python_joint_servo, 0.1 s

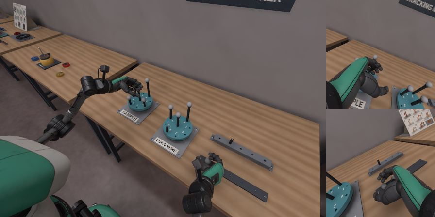R joints 115 92 -94 127 -132 43 -61, 594 -307 68, 57 58 -58, 71 -71 -1, 39, tips 15 20 125, 24 74 126, 7 74 126, -10 40 65, -22 39 58. L joints 81 31 -30 109 39 -85 94, 657 93 199, 42 -70 -58, -85 -52 1, 52, tips 15 -14 125, 21 -80 126, 4 -81 125, -12 -81 122, -27 -83 109. Torso joints 112. Base. Camera 273 -346 652, 56 43 -71, 59 -81 -3
right.servo_j([2.002, 1.610, -1.648, 2.215, -2.309, 0.754, -1.072])
right.gripper.move(0.039)
right.move_thumb(0.015, 0.020, 0.125)
right.move_index(0.024, 0.074, 0.126)
right.move_middle(0.007, 0.074, 0.126)
right.move_ring(-0.010, 0.040, 0.065)
right.move_little(-0.022, 0.039, 0.058)
left.servo_j([1.405, 0.543, -0.524, 1.899, 0.678, -1.480, 1.642])
left.gripper.move(0.052)
left.move_thumb(0.015, -0.014, 0.125)
left.move_index(0.021, -0.080, 0.126)
left.move_middle(0.004, -0.081, 0.125)
left.move_ring(-0.012, -0.081, 0.122)
left.move_little(-0.027, -0.083, 0.109)
torso.move(0.112)
base.move(0.000, 0.000, 0.000)

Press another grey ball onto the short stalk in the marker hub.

right.servo_j([1.989, 1.710, -1.633, 2.094, -2.011, 0.581, -1.472])
right.move_thumb(0.015, 0.019, 0.125)
right.move_little(-0.021, 0.039, 0.059)
left.servo_j([1.415, 0.541, -0.523, 1.898, 0.680, -1.486, 1.642])
left.move_thumb(0.015, -0.013, 0.125)
left.move_middle(0.004, -0.080, 0.126)
torso.move(0.110)
